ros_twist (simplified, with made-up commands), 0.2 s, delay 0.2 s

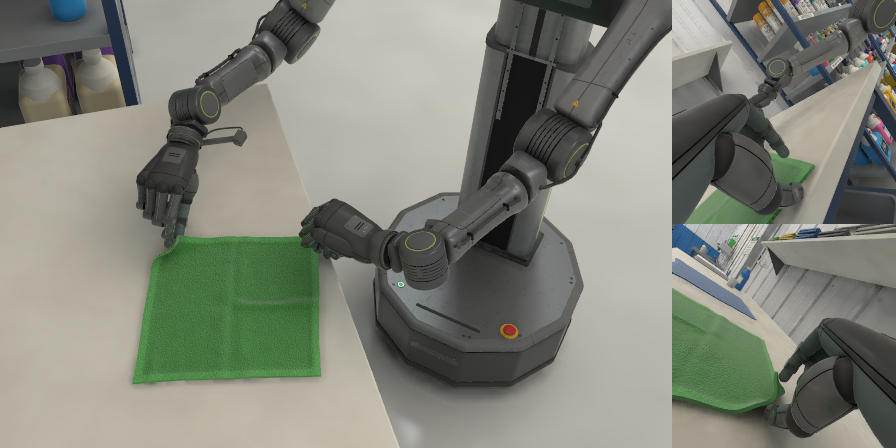R 779 -377 40, 53 17 -83, 79 24 56, 19, tips 18 29 149, 18 79 149, 8 52 88, -12 48 78, -26 47 71. L 656 -148 36, -5 -57 -82, 10 81 -57, 22, tips 17 -26 149, 18 -80 150, 8 -52 89, -12 -48 79, -25 -46 71. Camera 1467 323 1120, -59 -32 -74, -48 87 1

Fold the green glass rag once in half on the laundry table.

right_twist: {linear: {x: 0.042, y: 0.002, z: 0.093}, angular: {x: -0.14, y: 0.46, z: 0.00}}
right_gripper: {position: 0.015}
right_thumb: {thumb_x: 0.004, thumb_y: 0.006, thumb_z: 0.003}
right_index: {index_x: 0.000, index_y: 0.000, index_z: 0.000}
right_middle: {middle_x: 0.000, middle_y: 0.000, middle_z: 0.000}
right_ring: {ring_x: 0.000, ring_y: 0.000, ring_z: 0.000}
right_little: {little_x: 0.000, little_y: 0.000, little_z: 0.000}
left_twist: {linear: {x: 0.061, y: 0.065, z: 0.083}, angular: {x: 0.39, y: -0.27, z: 0.12}}
left_gripper: {position: 0.016}
left_thumb: {thumb_x: 0.002, thumb_y: -0.027, thumb_z: -0.003}
left_index: {index_x: 0.000, index_y: 0.000, index_z: 0.000}
left_middle: {middle_x: 0.000, middle_y: 0.000, middle_z: 0.000}
left_ring: {ring_x: 0.000, ring_y: 0.000, ring_z: 0.000}
left_little: {little_x: 0.000, little_y: 0.000, little_z: 0.000}
